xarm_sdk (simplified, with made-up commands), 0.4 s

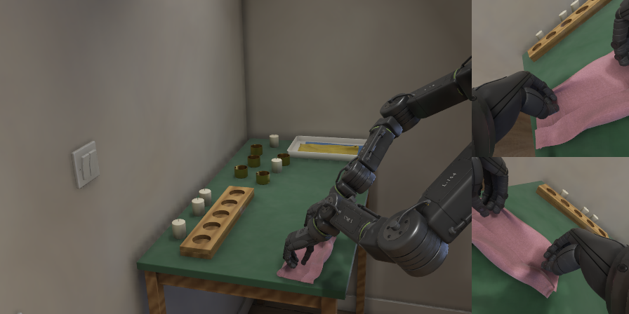R 495 -55 24, 3 14 -99, 100 -1 3, 6, tips 13 30 105, 17 49 106, 3 49 105, -11 50 102, -24 51 92. L 516 86 24, 3 -14 -99, -100 1 -3, 6, tips 13 -30 104, 18 -49 105, 3 -49 105, -10 -49 102, -24 -51 91. Base. Camera 272 1240 749, 31 -89 -35, -95 -31 -5
right.set_servo_cartesian([495.4, -55.4, 23.8, 178.3, -8.1, 89.8])
right.set_gripper_position(63)
right.move_thumb(12.8, 30.0, 104.6)
right.move_index(17.2, 48.6, 105.5)
right.move_middle(3.2, 48.7, 105.3)
right.move_ring(-10.7, 49.9, 102.1)
right.move_little(-23.6, 50.9, 92.1)
left.set_servo_cartesian([515.8, 86.0, 24.4, -178.2, -7.8, -90.9])
left.set_gripper_position(65)
left.move_thumb(12.5, -30.1, 104.2)
left.move_index(17.6, -49.0, 105.4)
left.move_middle(3.2, -48.7, 105.2)
left.move_ring(-10.0, -49.3, 102.0)
left.move_little(-23.6, -51.0, 91.4)
base.move(0.0, 0.0, 0.0)

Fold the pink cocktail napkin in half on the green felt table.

right.set_servo_cartesian([497.4, -55.6, 15.1, 177.7, -8.3, 89.9])
right.set_gripper_position(62)
right.move_thumb(13.0, 29.9, 104.7)
right.move_index(17.2, 48.8, 105.6)
right.move_middle(3.2, 48.8, 105.4)
right.move_ring(-10.8, 49.8, 102.2)
right.move_little(-23.5, 51.0, 92.1)
left.set_servo_cartesian([515.6, 85.5, 15.4, -177.6, -7.9, -91.0])
left.set_gripper_position(68)
left.move_thumb(13.1, -29.0, 104.5)
left.move_index(17.6, -49.2, 105.4)
left.move_middle(3.3, -48.9, 105.3)
left.move_little(-23.5, -51.0, 91.4)
base.move(0.0, -0.1, 0.0)
